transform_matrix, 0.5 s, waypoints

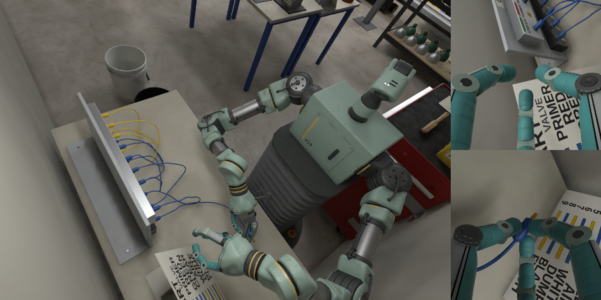R 434 93 150, 6 77 -64, 89 25 39, 11, tips 0 -14 146, 10 6 144, -12 8 146. L 631 52 327, 34 -76 -56, -88 -5 -47, 26, tips 0 21 147, 18 -11 147, -19 -10 147. Base. Camera 790 150 1018, -44 -35 -83, -81 55 20
right matrix: -0.458 0.887 0.058 0.434 0.589 0.255 0.767 0.093 0.665 0.385 -0.639 0.150; gripper: 0.011; thumb: 0.000 -0.014 0.146; index: 0.010 0.006 0.144; middle: -0.012 0.008 0.146
left matrix: -0.323 -0.884 0.339 0.631 -0.649 -0.054 -0.759 0.052 0.689 -0.465 -0.556 0.327; gripper: 0.026; thumb: 0.000 0.021 0.147; index: 0.018 -0.011 0.147; middle: -0.019 -0.010 0.147
base: 0.000 0.000 0.000

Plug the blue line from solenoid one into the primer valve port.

right matrix: 0.005 0.859 0.513 0.500 0.754 -0.340 0.562 -0.016 0.657 0.384 -0.649 0.186; gripper: 0.000; thumb: 0.000 -0.011 0.145; index: 0.010 0.006 0.145; middle: -0.009 0.005 0.145
left matrix: -0.323 -0.884 0.339 0.631 -0.650 -0.054 -0.758 0.051 0.688 -0.465 -0.557 0.327; middle: -0.019 -0.011 0.147
